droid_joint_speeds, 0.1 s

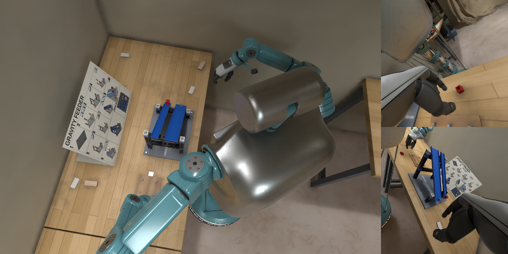R joints 40 43 -42 113 73 -74 -27, 411 -139 211, 0 0 -100, 25 97 0, 21, tips 15 22 125, 15 73 125, 6 43 74. L joints 76 110 -138 120 114 -38 -125, 57 379 85, 0 0 -100, 18 98 0, 21, tips 15 -22 124, 15 -72 126, 7 -43 74. Torso joints 377. Base. Camera -54 364 1282, 29 -22 -93, -50 -86 5

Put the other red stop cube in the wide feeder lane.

[0.01, 0.00, 0.00, 0.00, 0.01, -0.01, 0.00, 0.77, 0.000, 0.000, 0.000, 0.000, 0.000, 0.000, 0.000, 0.000, 0.000, -0.35, -0.43, -0.15, 0.11, -0.28, 0.53, 0.02, 0.78, 0.000, 0.000, 0.000, 0.000, 0.000, 0.000, 0.000, 0.000, 0.000, -0.005, 0.000, 0.000, 0.00]
